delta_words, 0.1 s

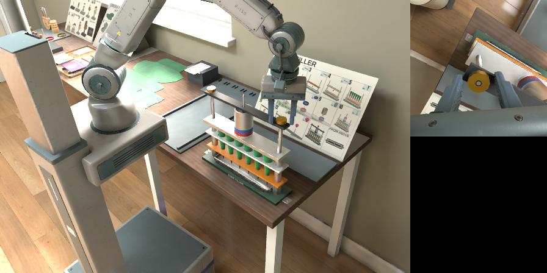R 171 545 829, 0 100 0, -98 0 21, 44. Base. Camera 832, -4 58 81, 100 7 0

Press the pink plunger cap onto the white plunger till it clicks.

R up 3 B500500500
